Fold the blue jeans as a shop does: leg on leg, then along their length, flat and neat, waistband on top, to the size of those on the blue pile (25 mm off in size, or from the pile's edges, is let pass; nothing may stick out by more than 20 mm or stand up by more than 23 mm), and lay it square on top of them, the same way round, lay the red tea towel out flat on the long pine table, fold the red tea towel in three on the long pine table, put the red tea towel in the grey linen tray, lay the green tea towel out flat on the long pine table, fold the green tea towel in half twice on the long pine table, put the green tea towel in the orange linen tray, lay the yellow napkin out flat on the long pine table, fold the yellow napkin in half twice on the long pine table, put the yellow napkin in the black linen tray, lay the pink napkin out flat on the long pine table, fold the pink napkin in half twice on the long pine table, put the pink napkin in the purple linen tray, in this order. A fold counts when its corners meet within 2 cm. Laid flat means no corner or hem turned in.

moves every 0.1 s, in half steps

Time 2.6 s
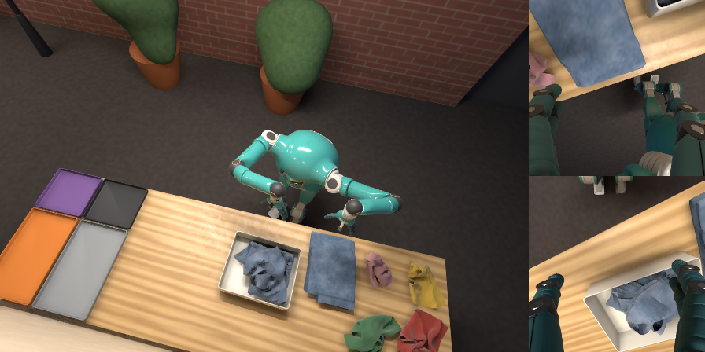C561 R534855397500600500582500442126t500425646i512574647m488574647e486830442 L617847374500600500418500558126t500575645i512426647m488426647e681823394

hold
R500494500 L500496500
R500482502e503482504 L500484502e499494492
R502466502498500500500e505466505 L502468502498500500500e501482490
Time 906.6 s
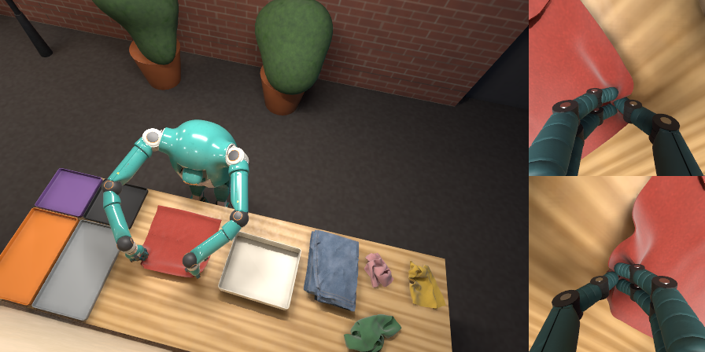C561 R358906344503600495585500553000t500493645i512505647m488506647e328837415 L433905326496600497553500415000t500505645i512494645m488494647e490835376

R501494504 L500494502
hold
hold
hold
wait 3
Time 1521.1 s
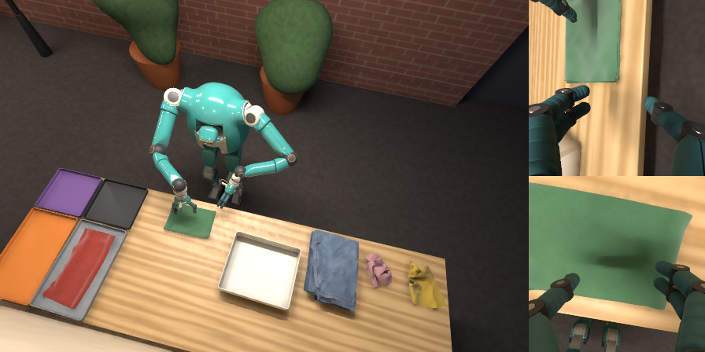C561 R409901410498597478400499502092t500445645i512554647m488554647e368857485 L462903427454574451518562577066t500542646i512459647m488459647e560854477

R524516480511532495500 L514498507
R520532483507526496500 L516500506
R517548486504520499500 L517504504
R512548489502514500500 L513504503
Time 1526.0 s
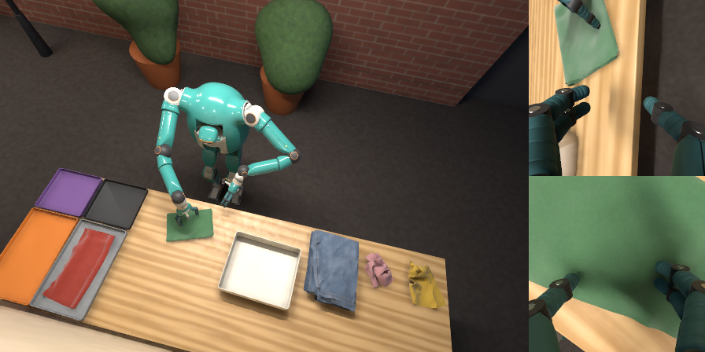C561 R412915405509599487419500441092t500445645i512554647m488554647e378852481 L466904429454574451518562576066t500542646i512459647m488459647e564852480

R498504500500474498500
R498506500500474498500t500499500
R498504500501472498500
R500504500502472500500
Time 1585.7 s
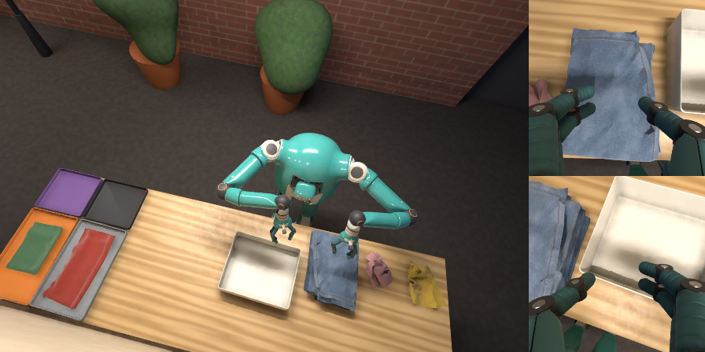C561 R548857358509588454401504488052t500465645i512534646m488534647e474825407 L621857340489588454403500524052t500535645i512466646m488466646e699826378

B500539499
B500540500
B500540500
B500540500
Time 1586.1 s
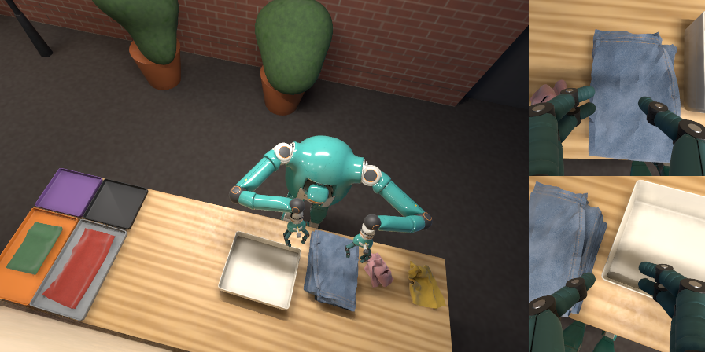C561 R565857354509588454401504488052t500465645i512534646m488534647e491825403 L638857336489588454403500524052t500535645i512466646m488466646e716826373

B500541500
B500541500
B500541500
B500541500
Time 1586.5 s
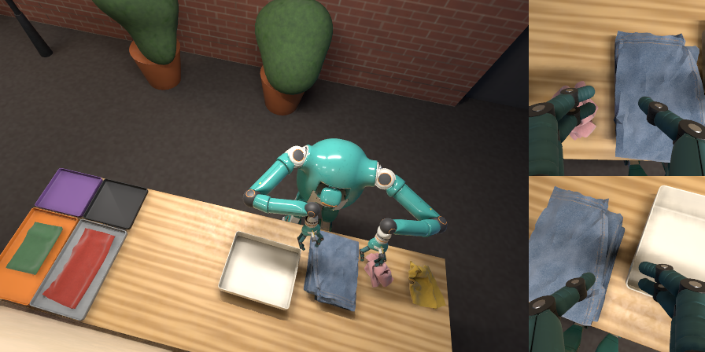C561 R582857349509588454401504488052t500465645i512534646m488534647e508825398 L655857331489588454403500524052t500535645i512466646m488466646e733826369

B500541500
B500541500
B500541500
B500541499
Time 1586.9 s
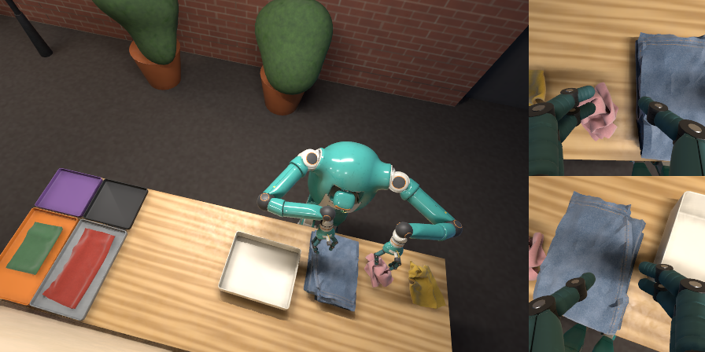C561 R599857345509588454401504488052t500465645i512534646m488534647e525825394 L673857327489588454403500524052t500535645i512466646m488466646e750826364

B500541499
B500540500
B500540500
B500539500
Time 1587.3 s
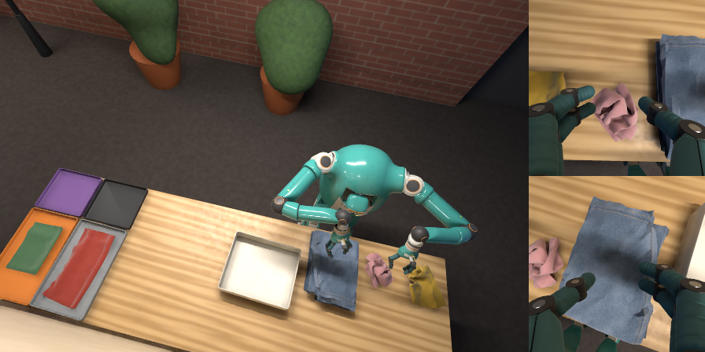C561 R616857341509588454401504488052t500465645i512534646m488534647e542825390 L690857323489588454403500524052t500535645i512466646m488466646e767826360

B500539500
B500538500
B500538500
B500537500
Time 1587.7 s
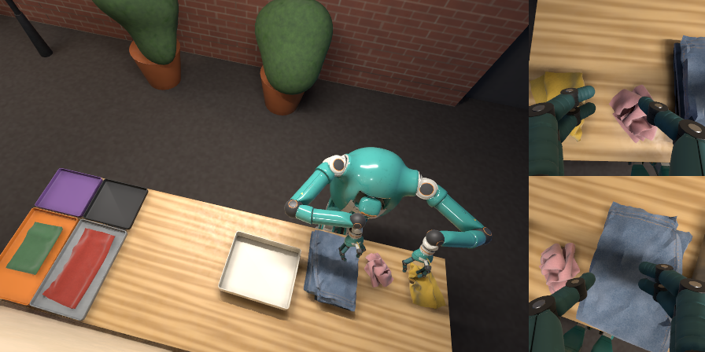C561 R633857337509588454401504488052t500465645i512534646m488534647e559825386 L706857319489588454403500524052t500535645i512466646m488466646e783826356

B500536500
B500535500
B500535500
B500534500
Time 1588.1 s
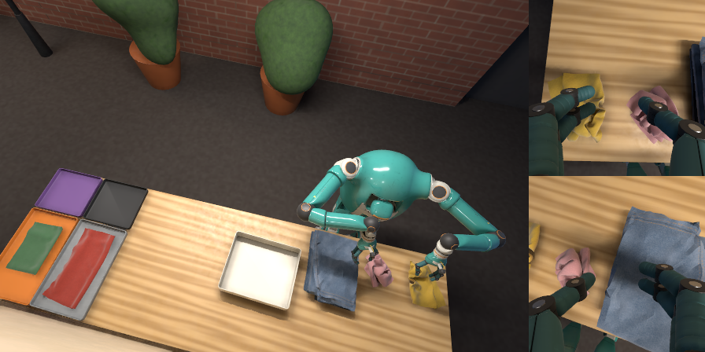C561 R648857333509588454401504488052t500465645i512534646m488534647e574825382 L721857315489588454403500524052t500535645i512466646m488466646e799826352

B500533500
B500532499
B500531499
B500529500
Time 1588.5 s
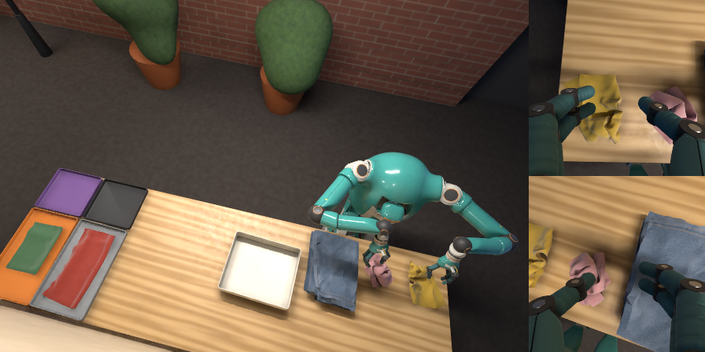C561 R661857330509588454401504488052t500465645i512534646m488534647e587825379 L734857311488588454403500524052t500535645i512466646m488466646e812826349

B500528500
B500527500
B500526500
B500524500
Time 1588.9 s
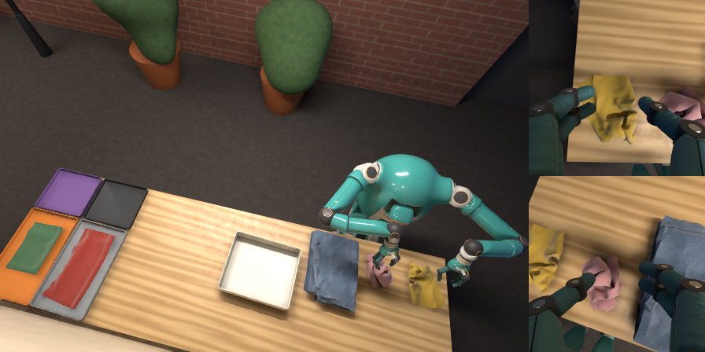C561 R673857327509588454401504488052t500465645i512534646m488534647e599825376 L746857308488588454403500524052t500535645i512466646m488466646e824826346

B500523500
B500522500
B500520500
B500519500
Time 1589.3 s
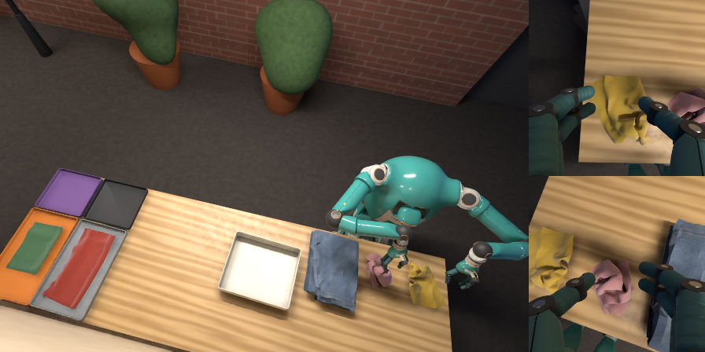C561 R682857324509588454401504488052t500465645i512534646m488534647e608825374 L755857306488588454403500524052t500535645i512466646m488466646e833826343

B500517500
B500516500
B500514500
B500513500
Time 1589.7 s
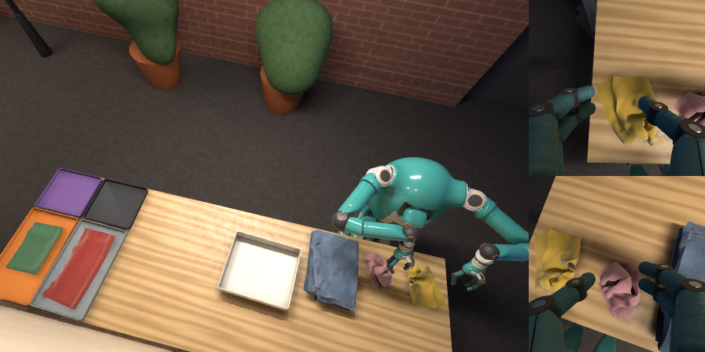C561 R689857323509588454401504488052t500465645i512534646m488534647e615825372 L762857304488588454403500524052t500535645i512466646m488466646e840826342

B500511500
B500510500
B500508500
B500506500
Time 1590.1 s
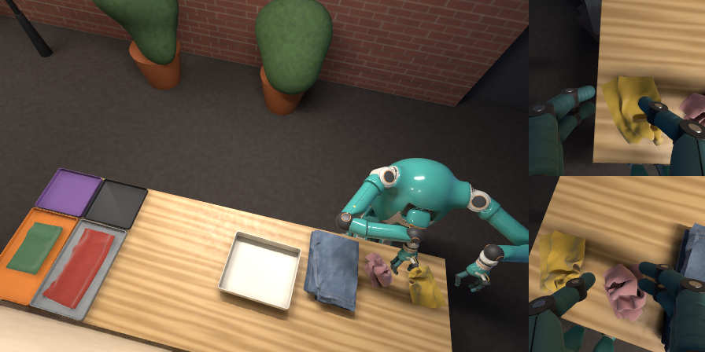C561 R693857322509588454401504488052t500465645i512534646m488534647e619825371 L766857303488588454403500524052t500535645i512466646m488466646e844826341

B500504500
B500503500
hold
hold
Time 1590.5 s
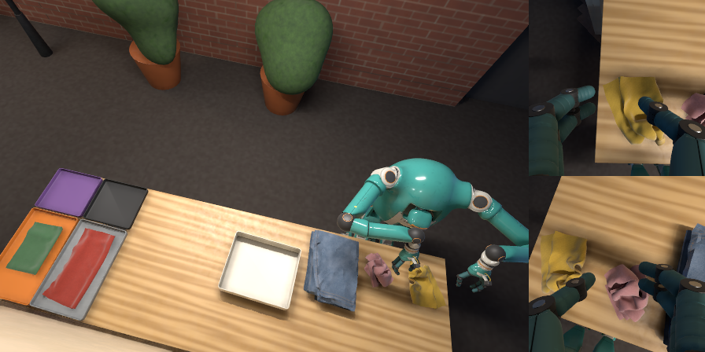C561 R694857321509588454401504488052t500465645i512534646m488534647e620825370 L767857303488588454403500524052t500535645i512466646m488466646e845826340

hold
L501508496502502501500t500503500i500497500m500497500
L506518490507504504500t500504500m500496500
L512530482512508507500i500497500
